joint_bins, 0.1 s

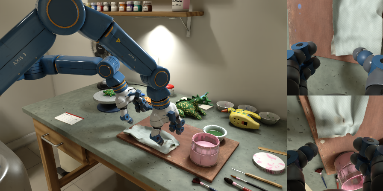R joints -3 40 -33 90 0 34 -11, 538 -391 86, 19 -12 -97, 96 -18 21, 52, tips 0 -38 116, 15 36 117, -15 37 117. L joints -2 88 69 65 -95 66 72, 583 -201 89, 29 -32 -90, -96 -13 -26, 54, tips 0 39 116, 15 -37 117, -15 -37 118. Torso joints 133. Camera -23 -741 491, 72 59 -37, 63 -78 -1

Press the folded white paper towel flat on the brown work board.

130 118 132 140 126 116 118 117 128 128 128 128 128 128 128 128 128 130 128 133 136 125 132 132 119 128 128 128 128 128 128 128 128 128 129
